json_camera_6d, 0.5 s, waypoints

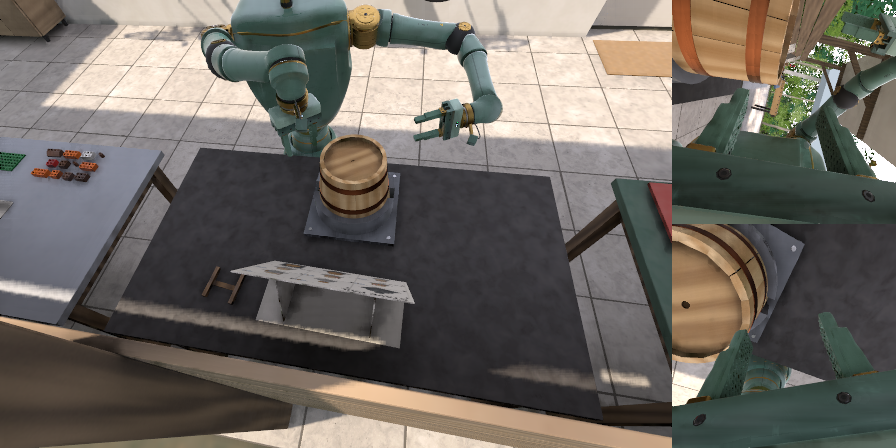R -89 -200 823, 4 53 84, -87 43 -23, 60. L 245 -283 960, -96 26 5, -18 -50 -85, 60. Base. Camera 943, -6 -52 -85
{"right": {"position": [-0.089, -0.200, 0.823], "rotation": [0.489, 0.726, -0.483, -0.871, 0.433, -0.231], "gripper": 0.060}, "left": {"position": [0.245, -0.283, 0.960], "rotation": [0.194, 0.828, -0.525, -0.178, -0.497, -0.849], "gripper": 0.060}, "base": [0.000, 0.000, 0.000]}

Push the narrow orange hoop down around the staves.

{"done": true}
